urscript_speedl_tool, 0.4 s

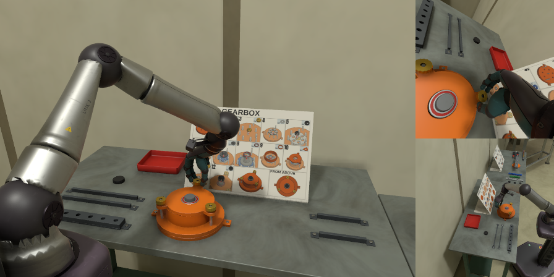R -39 498 915, 1 100 0, -66 0 75, 31, tips 15 23 124, 24 69 125, 6 69 125, -10 41 60, -22 40 55. Base. Camera 586, -1 36 93, 100 1 0

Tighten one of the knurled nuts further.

speedl(in_tool([0.001, 0.000, 0.001, -0.01, 0.02, -2.09]), a=5)
rq_move(173)
set_thumb([0.000, 0.000, 0.000])
set_index([0.000, 0.003, 0.000])
set_middle([0.000, 0.000, 0.000])
set_ring([0.000, 0.000, 0.004])
set_little([0.002, -0.002, 0.006])
set_base([0.000, 0.000, 0.000])
